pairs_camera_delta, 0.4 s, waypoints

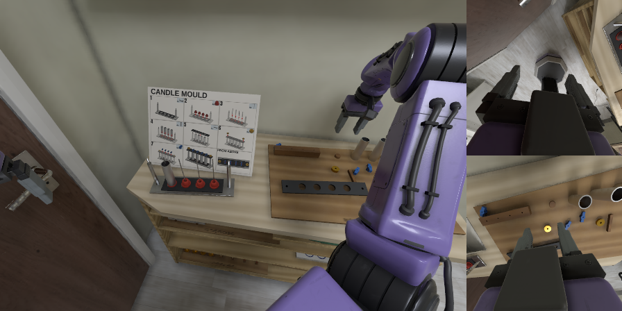R 404 -94 689, 1 62 78, 99 10 -10, 53. L -412 99 362, 0 73 69, 83 -39 41, 94. Base. Head -34 43. Camera 1426, 0 -73 -69

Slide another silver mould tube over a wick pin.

R: position x=+102 y=+0 z=+27 rotation rx=+1.7 ry=+11.9 rz=+10.1 grip=-3 | L: position x=+0 y=+0 z=+0 | base forward=+0 left=+0 turn_left=+0.0
